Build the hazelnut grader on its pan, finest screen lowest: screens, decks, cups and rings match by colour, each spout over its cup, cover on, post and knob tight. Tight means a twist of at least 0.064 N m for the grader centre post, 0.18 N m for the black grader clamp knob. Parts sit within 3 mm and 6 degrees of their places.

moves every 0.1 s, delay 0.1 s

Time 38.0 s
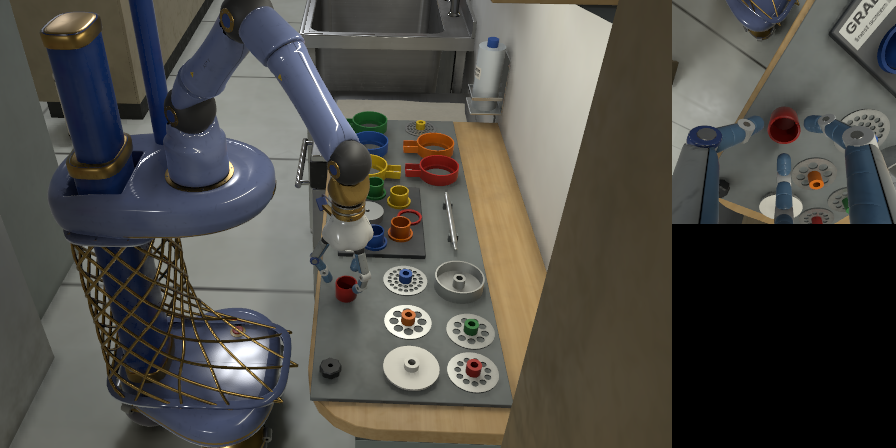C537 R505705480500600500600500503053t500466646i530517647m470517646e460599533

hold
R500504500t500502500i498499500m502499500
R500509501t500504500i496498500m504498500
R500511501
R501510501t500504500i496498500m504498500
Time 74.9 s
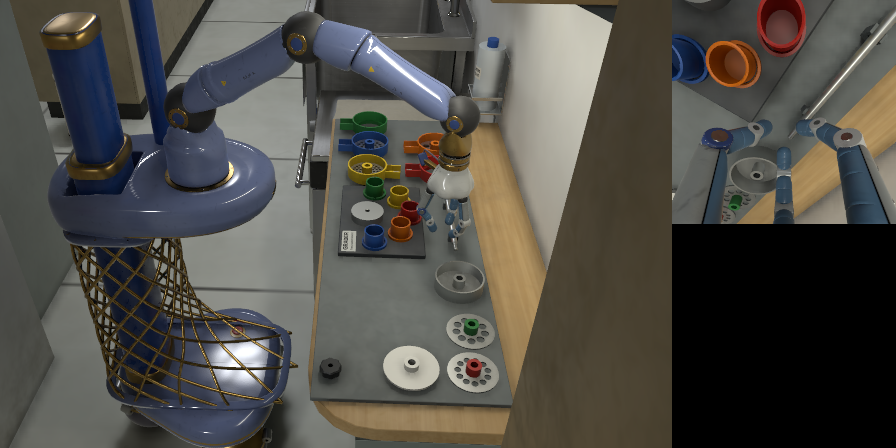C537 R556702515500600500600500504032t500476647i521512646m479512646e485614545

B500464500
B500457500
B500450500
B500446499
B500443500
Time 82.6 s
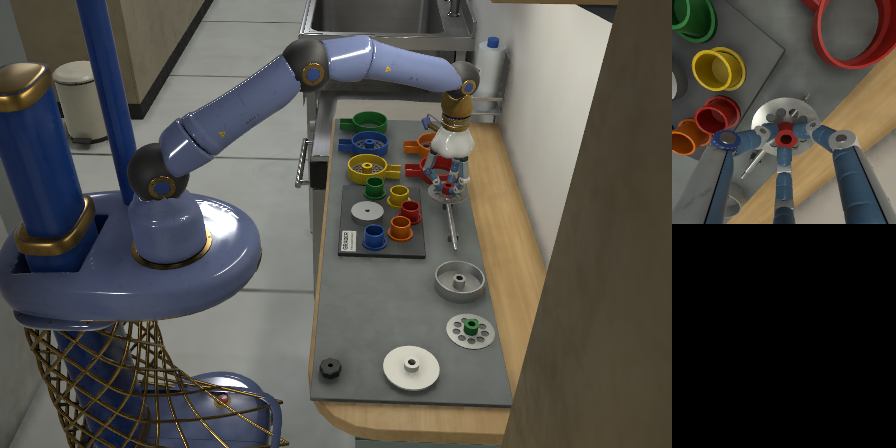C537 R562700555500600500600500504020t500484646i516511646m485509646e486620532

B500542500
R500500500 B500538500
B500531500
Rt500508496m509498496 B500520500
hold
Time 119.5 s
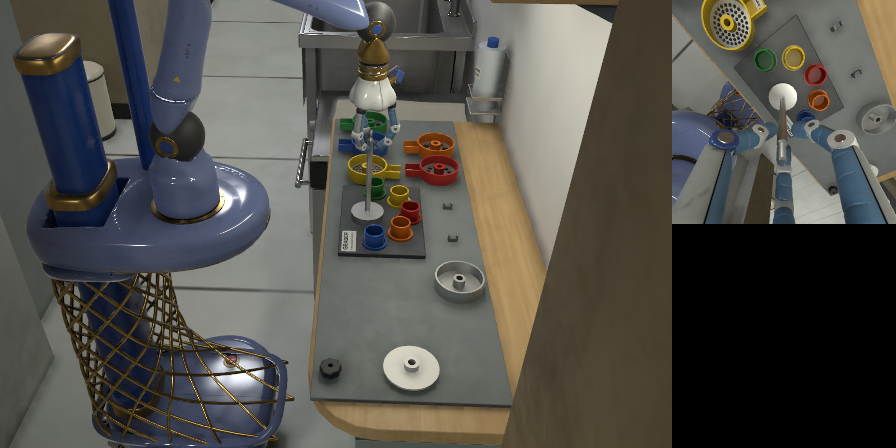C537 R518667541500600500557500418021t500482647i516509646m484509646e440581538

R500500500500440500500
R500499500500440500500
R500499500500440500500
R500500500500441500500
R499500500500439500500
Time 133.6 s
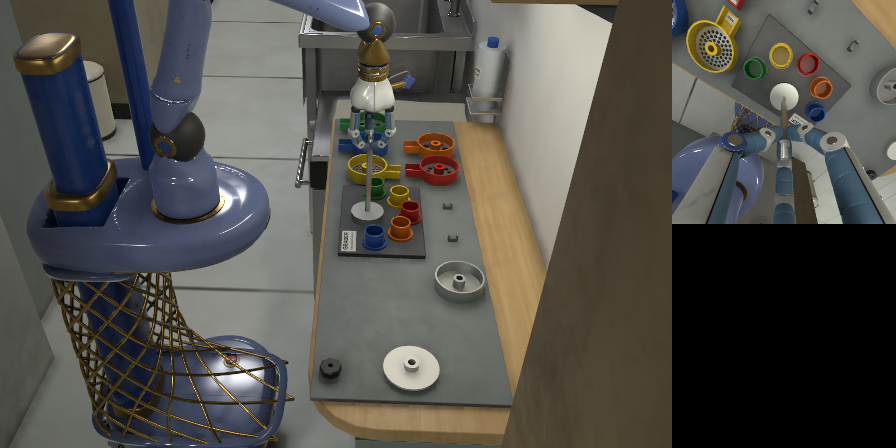C537 R517668542500600500483500401005t500490646i509505646m491506646e440581537

R500499500500560500500
R500499500500560500500
R500499500499559500500e499500498
R500499500499558500500
R500499500500541500500
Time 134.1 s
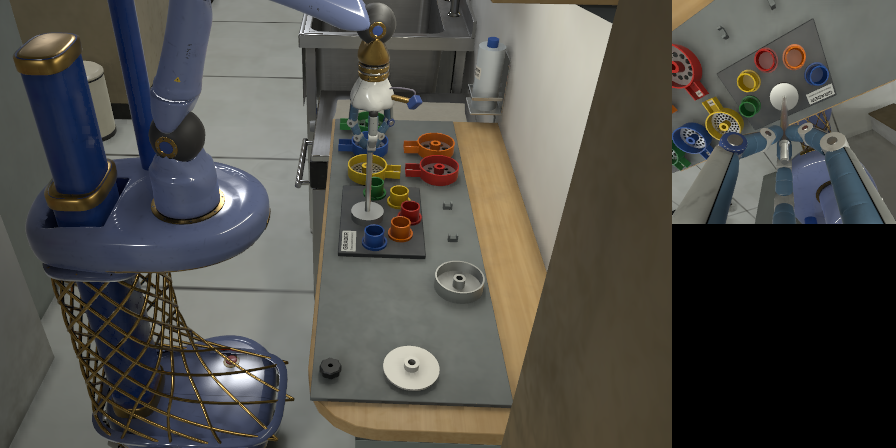C537 R518668542500600500405500467005t500490646i509505646m491506646e440581537

R500499500500517500500
Rt500522486i472487478m527481477
Rt500517490i478491485m521485484
hold
hold
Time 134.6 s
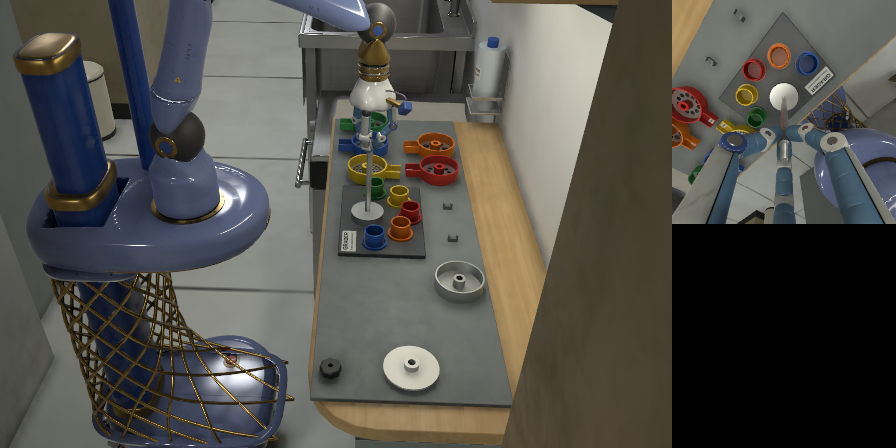C537 R518668542500600500402500482005t500490646i509506646m490506647e440581538

hold
hold
R500498500
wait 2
Rt500510495i486493492m513490492
Rt500502499i498499499m503498499
R499499500500499499500t500499500i501500500m499500500
R499499500500497500500t500499500i501501500m499501500
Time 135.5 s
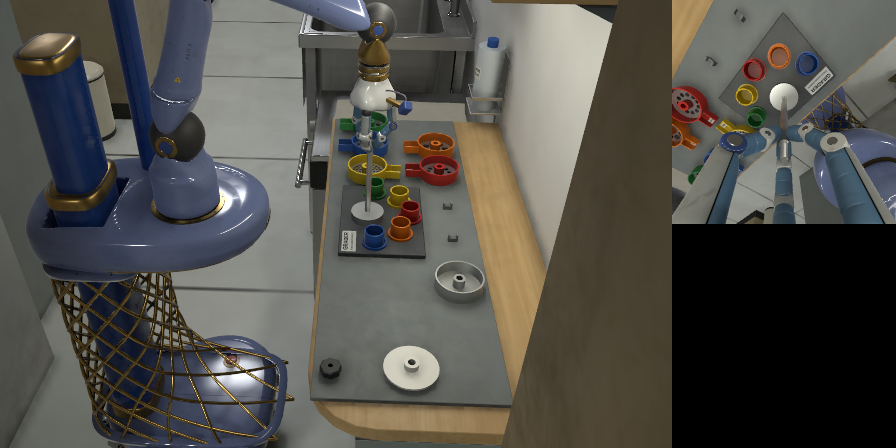C537 R518668542500600500402500482008t500489647i510506646m489506647e440581538

R499499500500493500500t500498499i501501499m499501499
R500500500500486500500t500498499i502501499m498501499
R500500500500470500500t500494499i505503499m495503499
R500500499500455500500i505503500
R500500499500448500500t500496500i504502501
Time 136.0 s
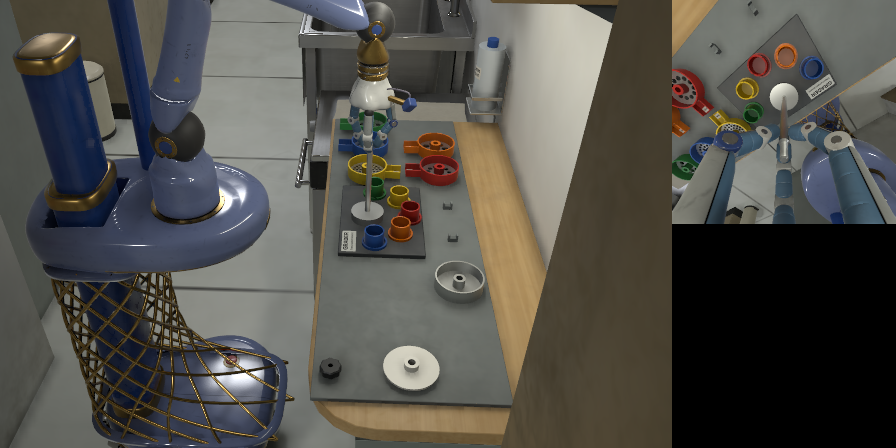C537 R517668542500600500413500451016t500484646i513508645m486508646e440581537

R500500500500446500500t500498501
R500500500500445500500
R500500500500445500500
R500500500500446500500
R500500501500445500500
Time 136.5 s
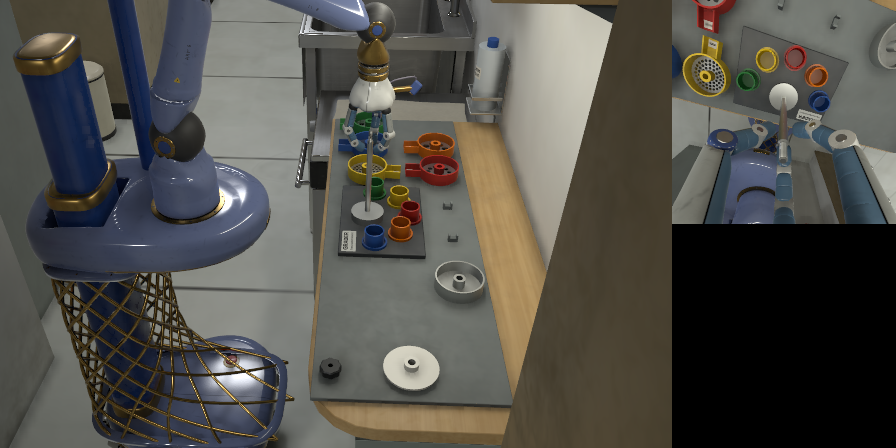C537 R517668541500600500491500400023t500481647i517510646m483510646e440581537

R500500500500446500500
R500499500500446500500
R500499500500446500500
R500500500500445500500
R500500500500445501500
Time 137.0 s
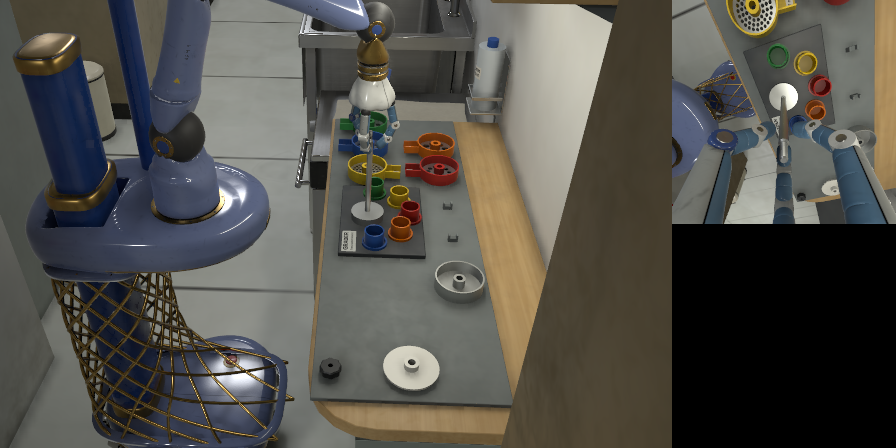C537 R517668541501600500578499437023t500481647i517510646m483510646e440581536

R500500499500449501500
R500500500500467500500
R500500500
R500499500500498500500
hold
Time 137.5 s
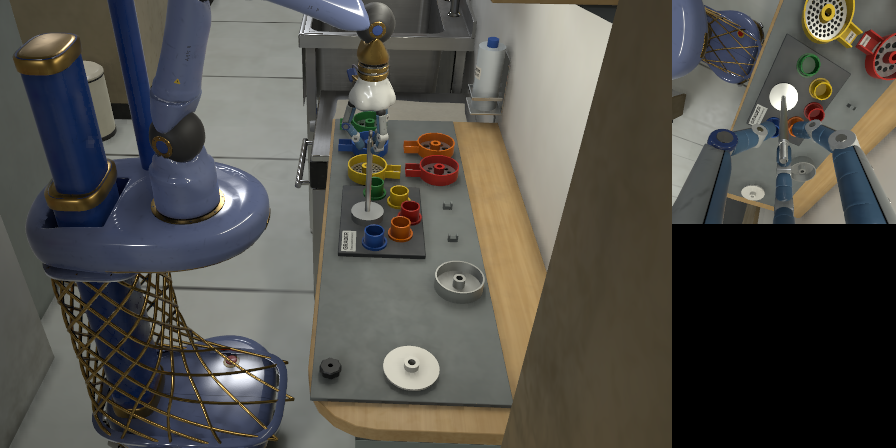C537 R517668541500600500600500491023t500481647i517510646m483510646e440581535

Rt500503500i498499500m502499500
R500500500500501500500t500505500i496497500m504498500
R500500500500502500500t500505500
R500500499500504500500t500505500i496497500m504498500
R500499499500505500500t500505500i496498500m504498500
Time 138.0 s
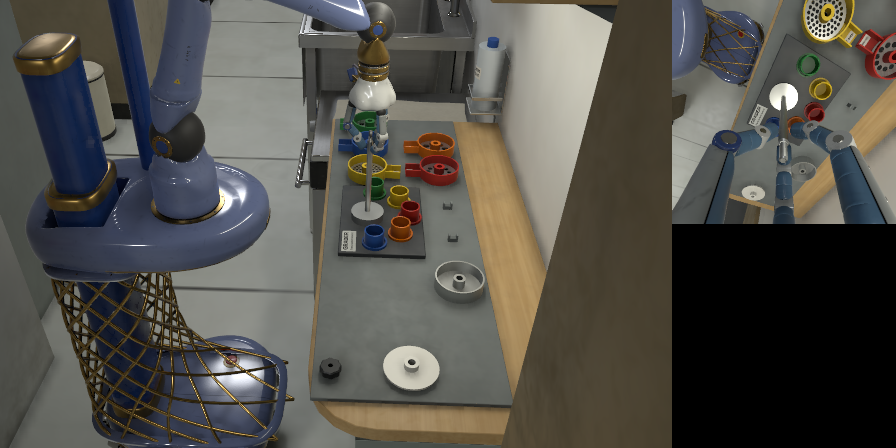C537 R517668541500600500599500489015t500485647i513508646m486508646e440581535

R500499500500509500500t500505500i496498500m504498500
R500500500500517500500t500500499i496498500m504497500
R500500500500534500500i500500499m504497500
R501500500500548500500t500508496i492496495m506496496
R500500500500546500500t500518491i481490487m517490488
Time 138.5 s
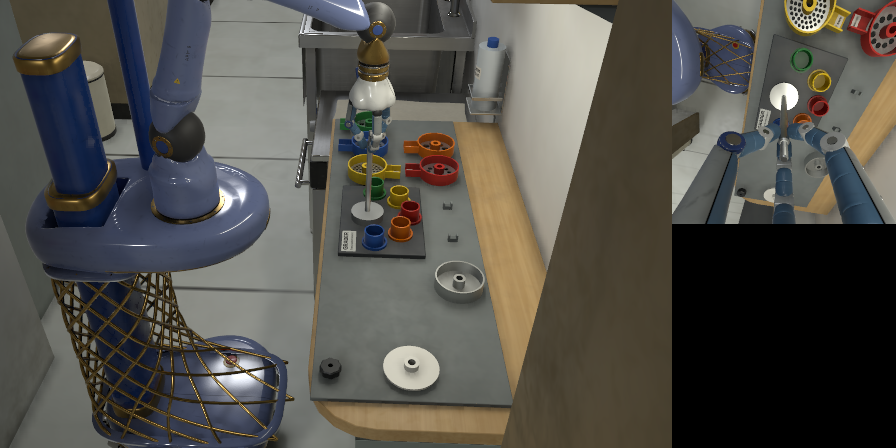C537 R517668541500600500589500454009t500486647i511506647m490506647e440581536

R500500500500538500500t500526485i472484478m526484478
R500499500500532500500t500527484i471483477m528483476
R500499500500531500500t500526484i472482477
R500499500500531499500
R501499500500531499500t500525484m526482476
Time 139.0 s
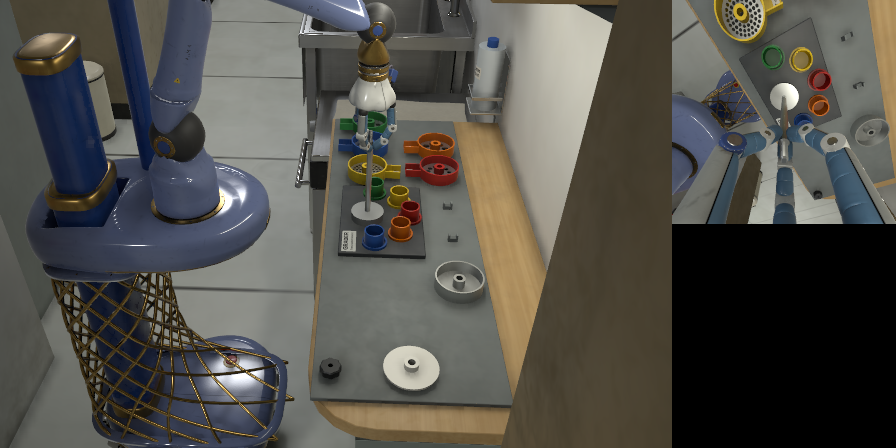C537 R517668541500600500542500409005t500489646i509507646m492507646e440581537

R501499500500530500500t500523486i475483480m523483480
R501499500500531500500t500525485i472482477m525480477
R500499500500531500500t500525484
R500499500500531500500i471485477m524478477
R501499500500531500500i469486476m522478477
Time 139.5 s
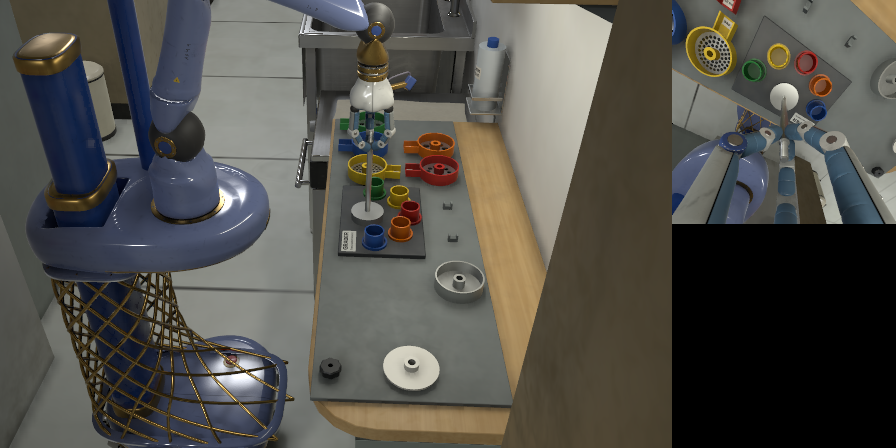C537 R517668542500600500488500401005t500489646i511503646m495508645e439581538

R501499500499531500500
R501499500499531500500i468488476m521477478
R501499500500531500500
R501499499500531500500t501525484i467490477m519475478
R500499500500531500500
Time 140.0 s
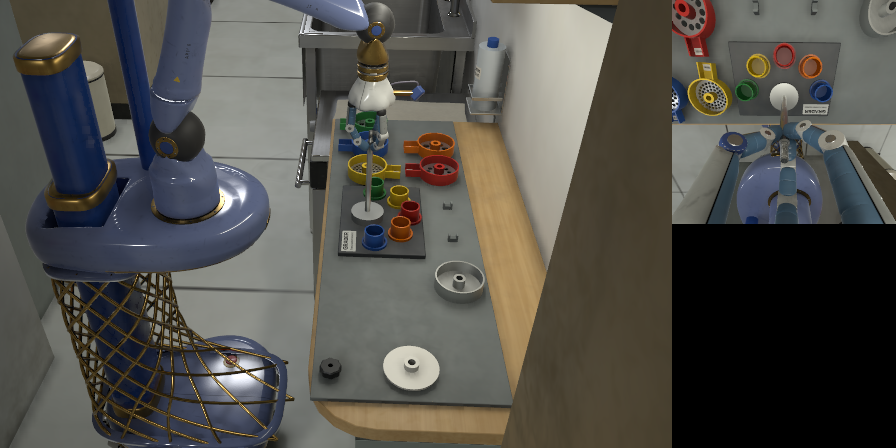C537 R517668542500600500437500422005t500490646i511500645m496510645e440581538

R500499500500531500500t501525484i469493478m518472477
R500499500500531500500t501525484i469495479m518471477
R499498501500531500500t501525483i471496480m518469476
R499498501500528500500t501525484i471497481
R498498502500518500500t501525483i472499481m516467476
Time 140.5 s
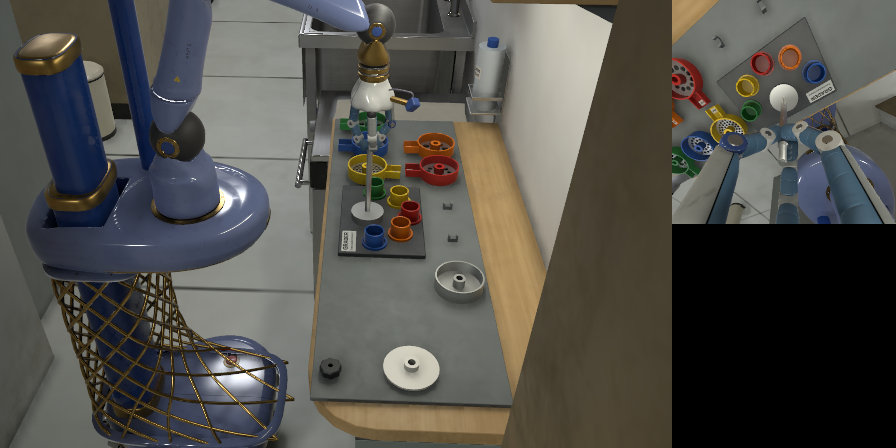C537 R518668541500600500406500467003t500490646i507498644m496511645e440581538

Rt501525484i474500483m516467476
R499498503t501524484i474501483m515466476
Rt502525484i473502483m514466476
R499499501500500500500t502525484i473502484m514465476
Rt502525484i473503484
Rt502525484
Rt502525484
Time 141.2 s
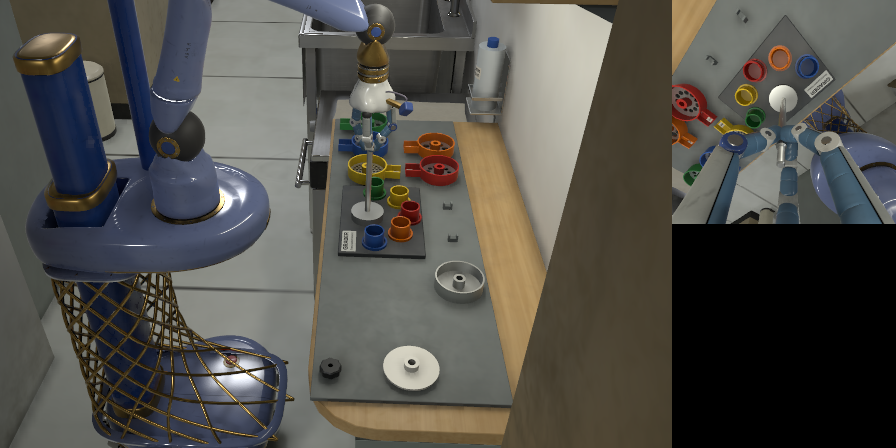C537 R518668541501600500402500478001t500490646i506499644m497510644e439581539

Rt502522487i478498486m516471478
R499499505t501509496i492499496m506491495
R499498506500498501500t500499500i501499500m497503502
R499498506500497501500t500498500i502500500m496503502
R499499505500496500500t500498499i501501500m495502501
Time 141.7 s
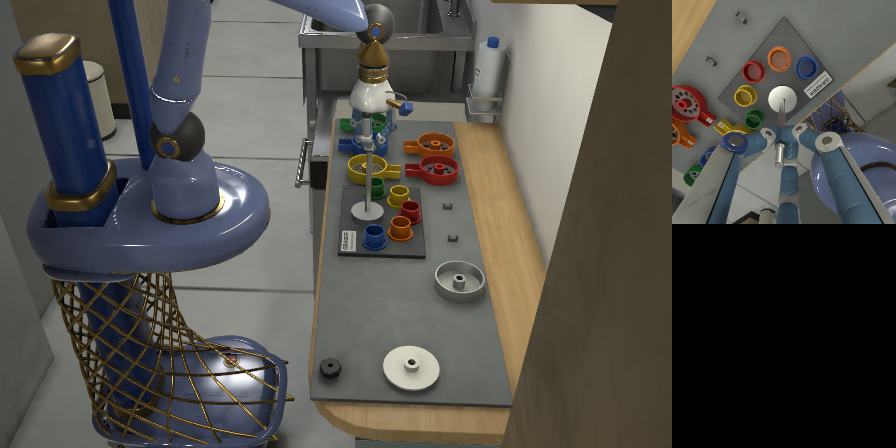C537 R518668540500600500403500477003t500489647i507499644m500510643e440581539

R499499503500493500500t500498499i501501499m494500501
R500500502500488500500t500496499i502503499m493501501
R500500502500474501500t500494500i505507501m489502502
R500500501500458501500i507509501m488501502
R500500500500449500500i506510502m490497502
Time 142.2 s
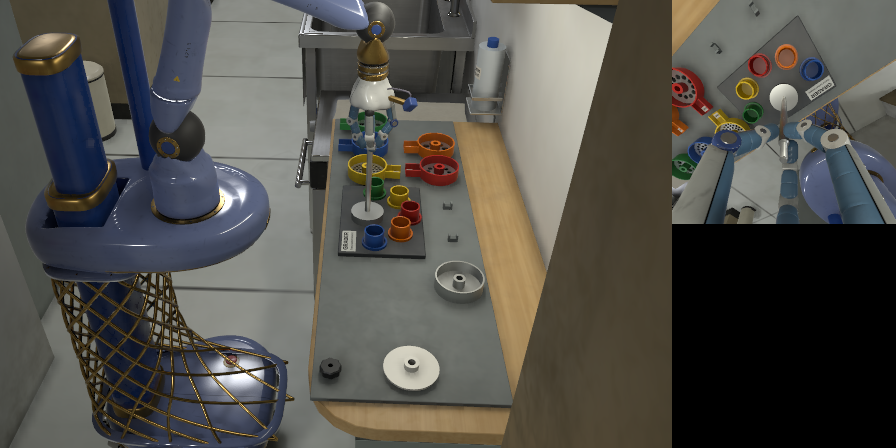C537 R517668542500600499413500451016t500483646i513504645m490513645e440581539

R499500500501447500500i503505501m495497501
R499500500500447500500i500501501m499497501
R500500499500447500500
R500500500500446500500
R500500500500447500500
